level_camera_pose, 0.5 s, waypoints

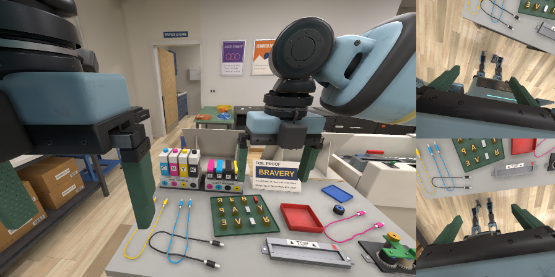R 125 176 244, 0 100 0, 100 0 0, 110. L -120 118 105, 0 100 0, 100 0 0, 110. Base. Head 0 22. Camera 540, 0 38 93, 100 0 0
R531544311500600500600500500110 L470529276500600500600500500110 B500500500 E500500

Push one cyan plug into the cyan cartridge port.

L470530276 B578544470 E500499
